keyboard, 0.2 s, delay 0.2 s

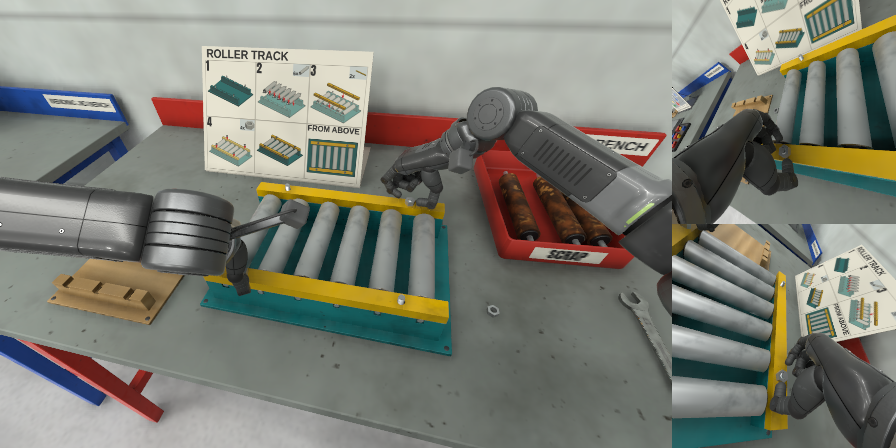R 129 398 465, 0 100 0, -84 0 55, 17, tips 17 25 106, 17 70 108, 6 44 74, -10 40 66, -21 39 59. L -161 399 302, 1 100 0, 35 0 -94, 18, tips 17 -24 107, 17 -70 108, 6 -43 74, -10 -40 66, -22 -38 59. Base. Camera 471, -2 70 72, 100 3 0

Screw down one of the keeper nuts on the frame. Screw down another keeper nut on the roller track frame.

R> x7 thumb 0 5 0 index 1 -5 0 L> x7 thumb 0 -5 0 index 1 5 0
